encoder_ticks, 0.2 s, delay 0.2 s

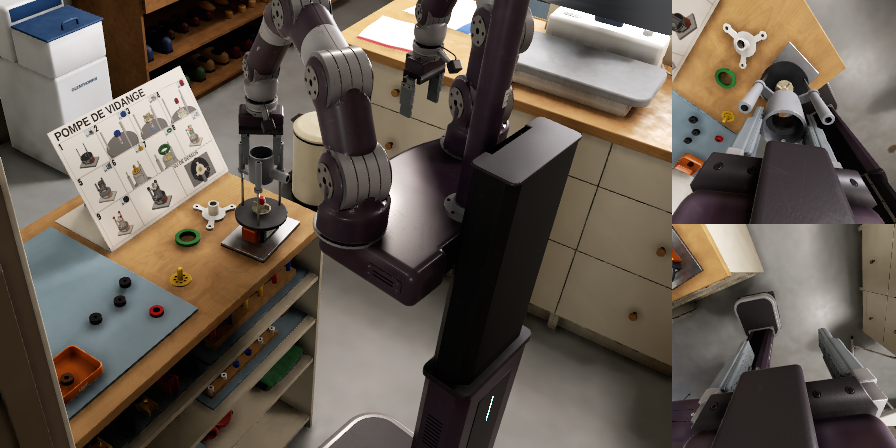R joints 28 -8 31 125 0 32 -28, 278 -307 310, 0 0 -100, 0 -100 0, 94. L joints -22 30 29 84 0 37 -22, 454 30 225, 0 0 -100, -70 -72 0, 56. Torso joints 891. Base. Camera -576 998 1159, 50 -61 -62, -74 -67 6
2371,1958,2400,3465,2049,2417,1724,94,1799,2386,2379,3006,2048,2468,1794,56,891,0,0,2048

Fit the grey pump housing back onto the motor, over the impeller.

2371,1959,2399,3465,2049,2418,1724,94,1799,2402,2385,3000,2048,2452,1794,47,891,0,0,2048
